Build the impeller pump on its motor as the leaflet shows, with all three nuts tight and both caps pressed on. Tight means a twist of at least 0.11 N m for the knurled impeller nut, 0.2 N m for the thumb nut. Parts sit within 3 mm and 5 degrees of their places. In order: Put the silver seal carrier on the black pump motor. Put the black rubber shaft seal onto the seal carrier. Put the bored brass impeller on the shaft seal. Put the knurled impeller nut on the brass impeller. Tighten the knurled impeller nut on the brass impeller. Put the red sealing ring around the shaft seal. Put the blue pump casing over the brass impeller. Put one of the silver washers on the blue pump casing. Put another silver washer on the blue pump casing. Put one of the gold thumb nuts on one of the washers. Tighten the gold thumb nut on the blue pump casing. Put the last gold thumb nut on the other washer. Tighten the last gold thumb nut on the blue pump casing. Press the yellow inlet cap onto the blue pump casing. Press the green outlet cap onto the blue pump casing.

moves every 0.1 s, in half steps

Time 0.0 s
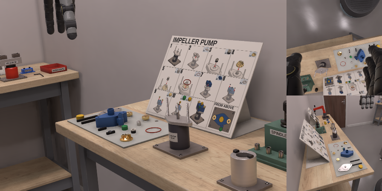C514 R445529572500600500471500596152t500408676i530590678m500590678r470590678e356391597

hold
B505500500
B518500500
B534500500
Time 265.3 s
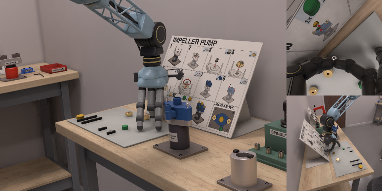C514 R503615638500600499474499403000t500488657i530601673m500507659r470602673e436488563

R500488500
hold
R500498500
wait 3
R500502498t500501499i500503499m500498499r500503499
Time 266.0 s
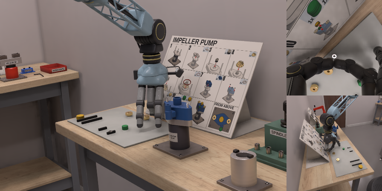C514 R503613638500600500474500404000t500488657i530600674m500507659r470600674e436487562

Rt500498500i500512493m500503500r500513493
R500502498t500494501i500519488m500509501r500519488
R500504500t500493501i500519487m500510501r500516489
R500506500i500513490m500507501r500511491
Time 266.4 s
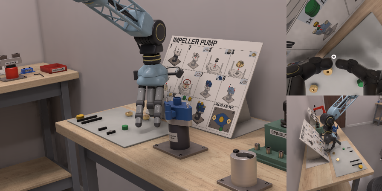C514 R503613638500600500474500404008t500483658i530618663m500514660r470618663e436487562

R500504500t500497500i500507494r500507494
R500502500r500504496
Rr500504496
hold
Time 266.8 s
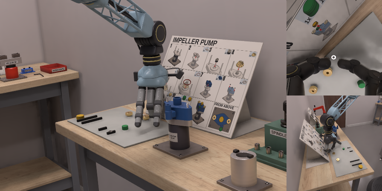C514 R503614638500600500474500404013t500481658i530624657m500517660r470622660e436488562

Rr500504496
R500500500r500503497
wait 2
R500504500r500503497
R500506500
R498508500
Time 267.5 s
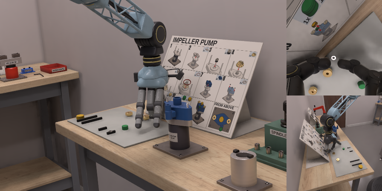C514 R503615638500600500474500404014t500480658i530625657m500517660r470620662e436488563

R498510500r500503497
R500510500
R502510500r500503497
R500510500r500503497
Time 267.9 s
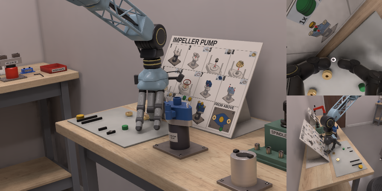C514 R503617637500600500474500404014t500480658i530625657m500517660r470618663e436490563

R498510500r500503497
R498506500
R498506500r500506495
Rr500507494
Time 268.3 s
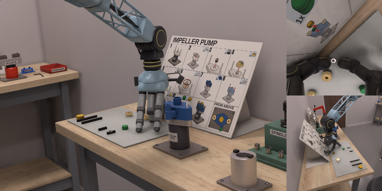C514 R503618637500600499474499403014t500480658i530625657m500517660r470618663e437490563

Rr500507494
Rr500507493
Rr500504496
Rt500501500m500498500r500502498
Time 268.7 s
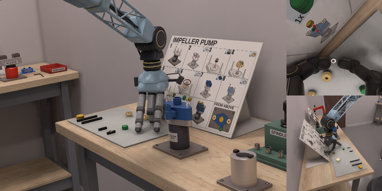C514 R503619638500600500474500404013t500480658i530625657m500517660r470622659e437490563

Rt500505500m500495500
hold
Rm500495500
Rt500504500m500495500
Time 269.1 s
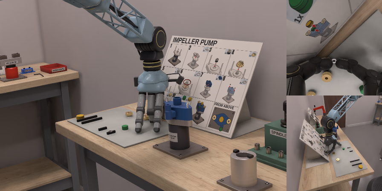C514 R503619637500600500474500404005t500485658i530625657m500513660r470622660e437491563

Rt500499500m500499500
Rt500501499i500498502m500497498r500501499
Rt500502497i500493506m500494496r500498502
Rt500504498m500493496r500493505
Ri500492506r500491507
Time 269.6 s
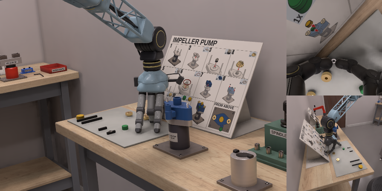C514 R502619637500600500474500404005t500484657i530620661m500512660r470620661e437491563

R500498502i500492506r500491507
R500494504i500492506m500492497r500492506
R500490504t500505497i500492506r500493505
R498486504i500492505
